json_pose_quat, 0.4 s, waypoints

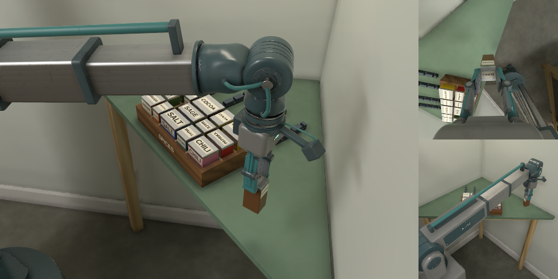R 795 -26 170, 0 0 -100, -47 -88 0, 29. Camera 782 -543 711, -11 74 -66, 99 14 0
{"arm": {"position": [0.795, -0.026, 0.170], "rotation": [0.000, 0.971, -0.240, -0.001], "gripper": 0.029}}

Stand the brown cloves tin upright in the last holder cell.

{"arm": {"position": [0.703, 0.114, 0.173], "rotation": [-0.001, 1.000, 0.025, 0.000], "gripper": 0.000}}
